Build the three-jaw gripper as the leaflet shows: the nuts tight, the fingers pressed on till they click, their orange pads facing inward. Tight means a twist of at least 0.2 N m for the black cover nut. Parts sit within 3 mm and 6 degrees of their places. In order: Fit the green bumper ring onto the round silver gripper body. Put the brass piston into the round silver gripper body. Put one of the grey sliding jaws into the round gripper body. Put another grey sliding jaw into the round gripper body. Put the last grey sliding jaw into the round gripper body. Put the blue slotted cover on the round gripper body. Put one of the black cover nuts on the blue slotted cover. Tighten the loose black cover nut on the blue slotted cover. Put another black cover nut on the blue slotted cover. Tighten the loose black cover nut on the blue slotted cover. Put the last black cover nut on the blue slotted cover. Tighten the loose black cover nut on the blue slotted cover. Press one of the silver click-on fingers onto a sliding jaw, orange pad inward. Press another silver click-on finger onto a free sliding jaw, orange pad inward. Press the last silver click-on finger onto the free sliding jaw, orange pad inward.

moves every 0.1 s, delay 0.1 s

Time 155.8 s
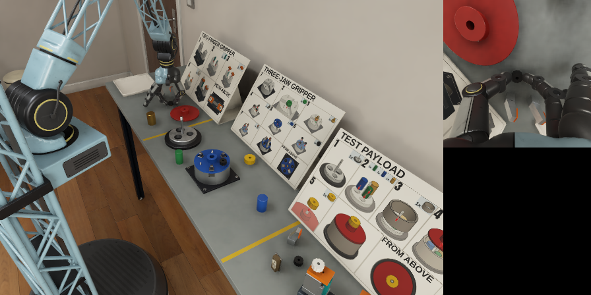C537 R442692588500600500400500493019t500478675i530611668m500520677r470611668e425530520

R500490500r500493504
R500482500i500495503r500493504
R500479499i500493503
R500481500
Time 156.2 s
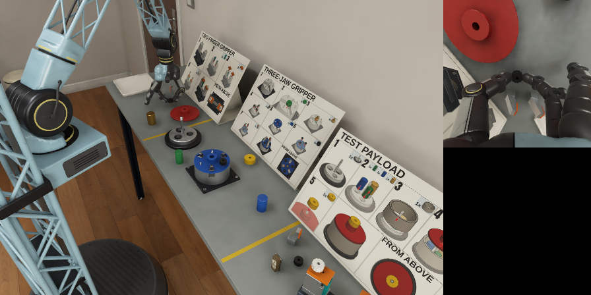C537 R442688588500600500400500493019t500478675i530605672m500520677r470603673e424528518

R500488500i500496502r500497501
Ri500496502
Ri500496502r500498501
Rr500497501
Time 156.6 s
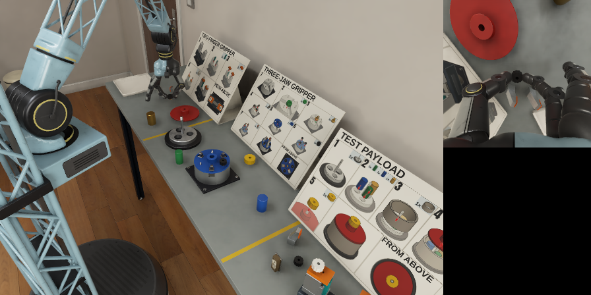C537 R442683588500600500400500493018t500478675i530597675m500520677r470598675e423526515

hold
hold
R503492494500504500500
R506484487500509500500
R511480476500517500500
